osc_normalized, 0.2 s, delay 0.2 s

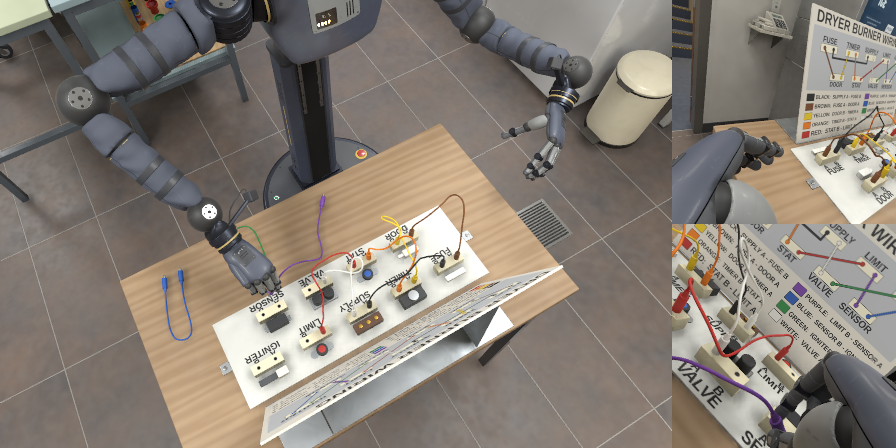R 498 -399 58, 30 8 -95, 92 25 31, 1, tips 14 35 125, 16 59 126, 6 43 67, -10 42 60, -22 40 54. L 539 236 140, -16 -79 -59, -96 25 -9, 96, tips 15 12 123, 21 -106 124, 4 -106 125, -13 -107 122, -28 -104 102. Camera 941 -442 1131, -42 20 -89, 51 86 -4

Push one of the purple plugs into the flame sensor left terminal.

[0.020, -0.015, 0.025, 0.182, 0.049, -0.048, 1.00, 0.000, 0.000, 0.000, 0.000, 0.000, 0.000, 0.000, 0.000, 0.000, 0.000, 0.000, 0.000, 0.000, 0.000, 0.000, 0.000, 0.000, 0.000, 0.000, 0.000, 0.000, -1.00, 0.000, 0.000, 0.000, 0.000, 0.000, 0.000, 0.000, 0.000, 0.000, 0.000, 0.000, 0.000, 0.000, 0.000, 0.000]
